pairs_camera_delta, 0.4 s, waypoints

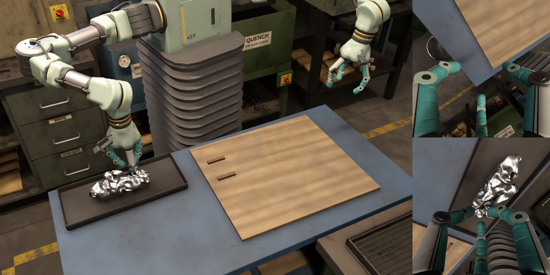R -223 75 1184, 4 77 64, -41 -57 71, 27, tips 0 -22 147, 19 11 146, -19 11 146. L 447 -179 1336, -20 81 55, -90 7 -43, 84, tips 0 50 147, 43 -25 147, -43 -25 147. Camera 921, -4 -77 -64

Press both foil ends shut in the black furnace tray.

R: position x=+20 y=+2 z=+24 grip=-11 thumb thumb_x=+0 thumb_y=+6 thumb_z=+1 index index_x=-5 index_y=-3 index_z=+1 middle middle_x=+5 middle_y=-3 middle_z=+1 | L: position x=+0 y=+0 z=+0 rotation rx=-0.5 ry=-0.4 rz=+0.5 grip=+1 thumb thumb_x=+0 thumb_y=+0 thumb_z=+0 index index_x=+0 index_y=-1 index_z=+0 middle middle_x=+0 middle_y=+0 middle_z=+0
